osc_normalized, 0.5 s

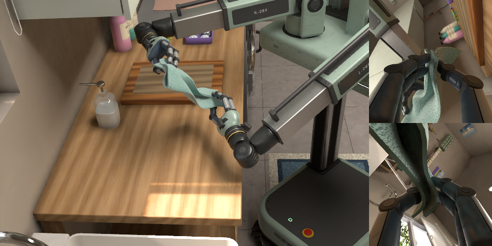R 620 -221 298, 29 96 3, -69 19 70, 2, tips 0 -13 146, 12 6 148, -12 6 147. L 505 -153 142, -35 -92 17, 45 -32 -83, 8, tips 0 15 147, 12 -8 148, -12 -12 147. Camera 1302 800 1051, -45 -64 -62, -77 63 -9

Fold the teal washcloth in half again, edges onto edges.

[0.011, -0.069, -0.163, 0.012, 0.229, 0.001, 1.00, 0.000, 0.000, 0.000, 0.000, 0.000, 0.000, 0.000, 0.000, 0.000, -0.138, 0.005, -0.027, 0.148, 0.096, 0.037, 1.00, 0.000, 0.000, 0.000, 0.000, 0.000, 0.000, 0.000, 0.000, 0.000]
